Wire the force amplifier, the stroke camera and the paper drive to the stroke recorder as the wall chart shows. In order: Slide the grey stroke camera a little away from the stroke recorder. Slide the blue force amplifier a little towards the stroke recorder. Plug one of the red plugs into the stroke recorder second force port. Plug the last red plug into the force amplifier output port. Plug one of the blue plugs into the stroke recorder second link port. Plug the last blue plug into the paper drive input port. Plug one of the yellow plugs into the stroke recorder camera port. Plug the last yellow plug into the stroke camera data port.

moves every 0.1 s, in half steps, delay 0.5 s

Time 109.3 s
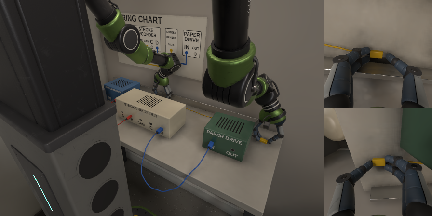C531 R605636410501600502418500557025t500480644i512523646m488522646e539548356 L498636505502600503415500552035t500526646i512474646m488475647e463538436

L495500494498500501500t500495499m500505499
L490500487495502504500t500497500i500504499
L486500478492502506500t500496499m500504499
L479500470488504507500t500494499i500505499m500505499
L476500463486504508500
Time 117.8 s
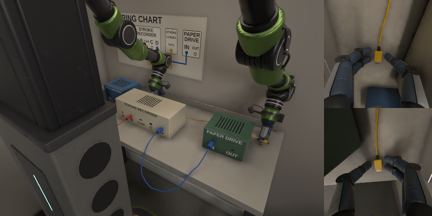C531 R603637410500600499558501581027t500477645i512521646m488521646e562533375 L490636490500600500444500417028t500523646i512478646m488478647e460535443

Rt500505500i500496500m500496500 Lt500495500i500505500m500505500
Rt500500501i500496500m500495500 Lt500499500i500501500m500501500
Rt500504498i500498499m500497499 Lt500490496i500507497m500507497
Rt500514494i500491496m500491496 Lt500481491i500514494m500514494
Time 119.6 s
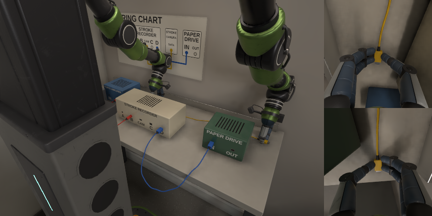C531 R604637410500600500558500581012t500485644i512515646m488514646e562533375 L490637491500600500444500417012t500515644i512486646m488486646e460535443

R481424505523468477500 L491424505536528484500
R473422501521468478500 L486420495534532488500
R465416497520468477500 L478414484534534491500
R458410492517466476500 L470408475533534494500
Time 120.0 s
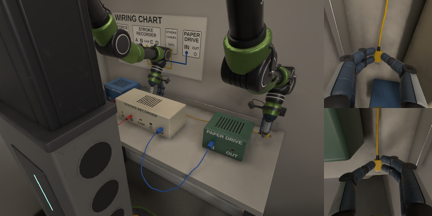C531 R603627411506599509548490587012t500485644i512515646m488514646e551542365 L491627493506599509441511420012t500515644i512486646m488486646e455541435

R452406487517466476500 L463402466533536497500
R445402482514464476500 L457398458530536499500
R440400479514466476500 L452396449530536502500
R433396476511466476500 L446394441529536505500
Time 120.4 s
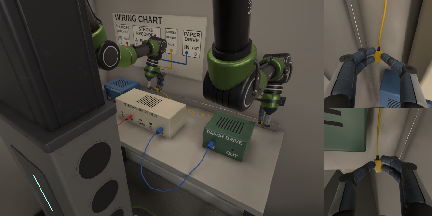C531 R600615412515596523529473592012t500485644i512515646m488514646e539548354 L491615495518595526431531435012t500515644i512486646m488486646e446548421

R431396473510466474500 L443394433527534509500
R427398468509466475500 L438398427526532510500
R426400464506468475500 L435404421520528512500
R426404461504470476500 L433412418517524512500
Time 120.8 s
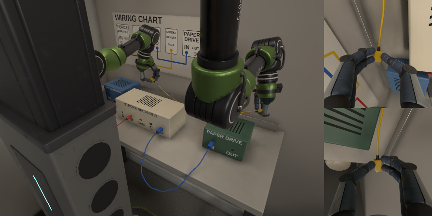C531 R592599410522591535507463592012t500485644i512515646m488514646e528551342 L485598490527588538420543457012t500515644i512486646m488486646e437551407

R436416467504476479500 L440426427514520512500
R450434475504480482500 L450442440512516509500
R470458485504488489500t500521490i500481492m500481492 L469464463
L484482482
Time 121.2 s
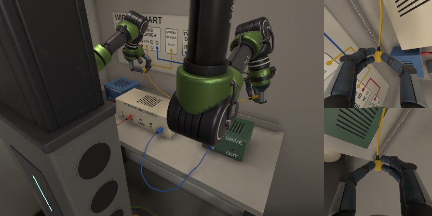C531 R581582406527585545483458589012t500485644i512515646m488514646e518552330 L475581479531583546412544480012t500515644i512486646m488486646e426552392

R496492498
hold
hold
hold
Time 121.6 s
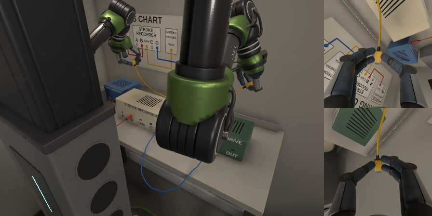C531 R571569401531581550467460585012t500485644i512515646m488514646e513550318 L466569467532581549409540493012t500515644i512486646m488486646e416549379

hold
hold
Lt500479490i500520491m500520491
hold
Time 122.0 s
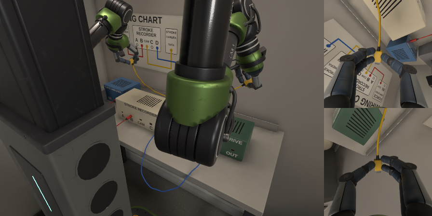C531 R570567401531580552465459584012t500485644i512514646m488514646e512550316 L465568466532581549408539495012t500515644i512486646m488486646e414548377

hold
B499503500
B495510500
B489521500
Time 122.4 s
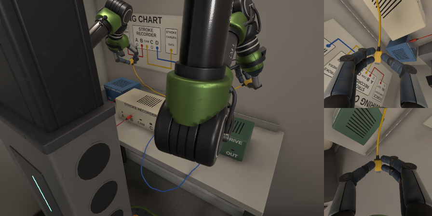C531 R570567401531580552465459584012t500485644i512514646m488514646e512550316 L465568466532581549408539495012t500515644i512486646m488486646e414548377

R492496499500500497500 B483531500
B478541499
B475549499
B472554499
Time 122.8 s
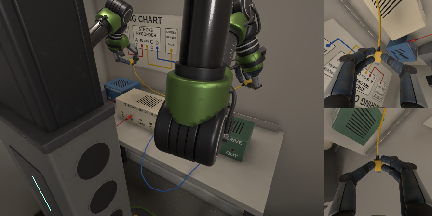C531 R570567401531580552465459584012t500485644i512514646m488514646e512550316 L464568467532581549408539495012t500515644i512486646m488486646e414548377

B471556500
B470557500
R502500499 B471556499
B473552499
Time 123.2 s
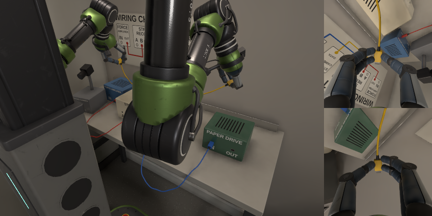C531 R553567403531580552465459584012t500485644i512514646m488514646e498550317 L448568468532581549408539495012t500515644i512486646m488486646e400548378

L500498497 B476546500
B480538500
B485529500
B491518500
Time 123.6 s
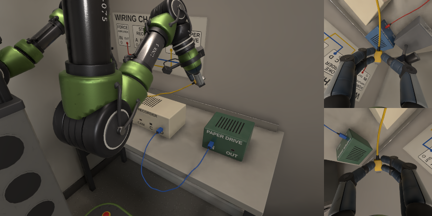C531 R526567407532580552465459584012t500485644i512514646m488514646e471550321 L420568472532581549408539495012t500515644i512486646m488486646e373548382

Rt500520491i500481491m500481491 B496507500
hold
hold
hold
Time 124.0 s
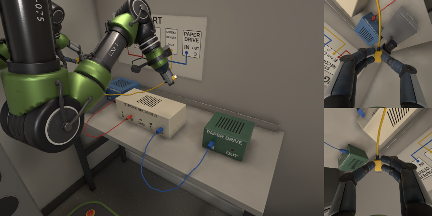C531 R505567409532579552465460584012t500485644i512514646m488514646e448550324 L400568475533581549408540495012t500515644i512486646m488486646e351548385

hold
hold
hold
hold
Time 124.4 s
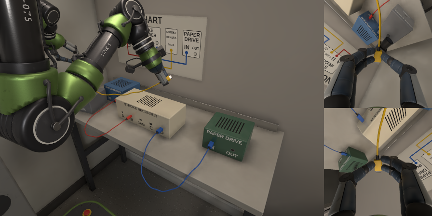C531 R501567410532579552465459584012t500485644i512514646m488514646e443550324 L396568475532581549408539495012t500515644i512486646m488486646e345548386

hold
hold
R481514492494494499500 L490512485497504505500
R459532487489486499500 L478528469493508511500
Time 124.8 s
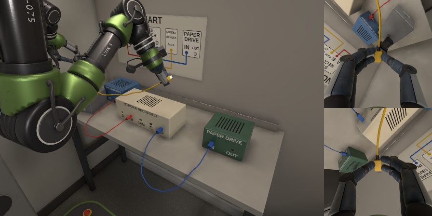C531 R501567410532580552465459584012t500485644i512514646m488514646e443550325 L396568476532581549408539495012t500515644i512486646m488486646e346548386

R433554477480478498500 L463546447490514516500
R418570473476472499500 L455558434485518520500
R410582482472466500500 L453570430482522522500
R412590498471464502500 L456578435480524523500
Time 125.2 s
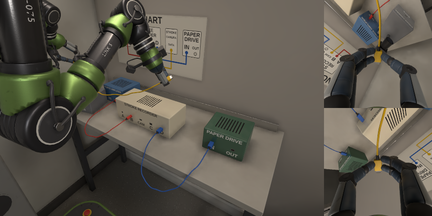C531 R501567410532580552465459584012t500485644i512514646m488514646e443550325 L396568475532581549408539495012t500515644i512486646m488486646e346548386

R419596520471464505500 L465590446480524523500
R427600537472464507500 L475598461479524525500t500480491i500520490
R436602551471466508500 L485606478480524523500
R441604557468468508500 L494610489479526522500
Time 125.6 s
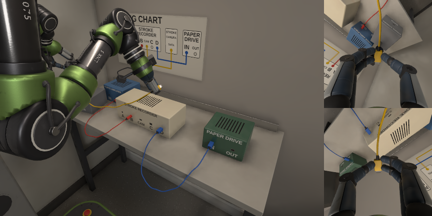C531 R491576407527585546454469583012t500485644i512514646m488514646e444548317 L391576467528587541405531500012t500515644i512486646m488486646e341546381

R445602556465472510500 L503614500478526520500
R450602553463472511500 L506614508478526517500
R457602555467472513500 L511614514478524517500
R468602559470470514500 L515608519477524516500
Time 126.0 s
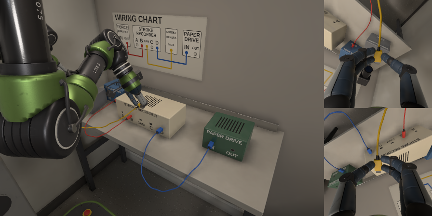C531 R477593410516592536438481576012t500485644i512514646m488514646e450548317 L385591458520594527402518511012t500515644i512486646m488486646e336542375

R487592554477472513500 L518592526480522513500
R503574546482476512500 L520572528483518511500
R510548528 L515544522
R508522514495492504500 L509520511495506504500
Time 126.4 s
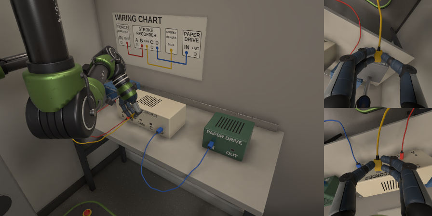C531 R468610419507598519427492568012t500485644i512514646m488514646e452551332 L385610458512598513403509524012t500515644i512486646m488486646e339545380

R504506502
hold
hold
hold
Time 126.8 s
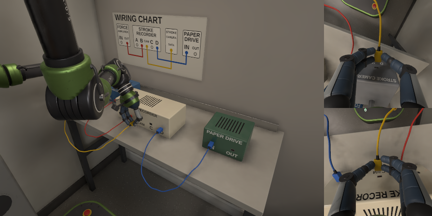C531 R466625428497600505418495556012t500485644i512514646m488514646e452552349 L388625462505600501406505534012t500515644i512486646m488486646e348549389

hold
hold
R500500500
hold
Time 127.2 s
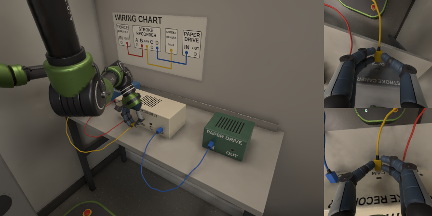C531 R466627428496600504416495555012t500485644i512514646m488514646e452552352 L388627463504600499407504536012t500515644i512486646m488486646e350550392

hold
hold
hold
R504500505
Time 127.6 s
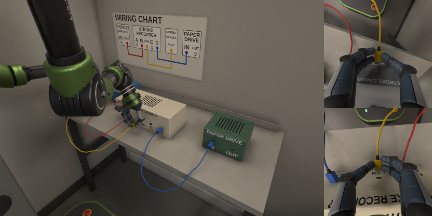C531 R467627429496600504416495555012t500485644i512514646m488514646e452552352 L388627463504600499407504536012t500515644i512486646m488486646e350550392

R506498508499500498500
R510498513
R510498513
R511498514
R510498515
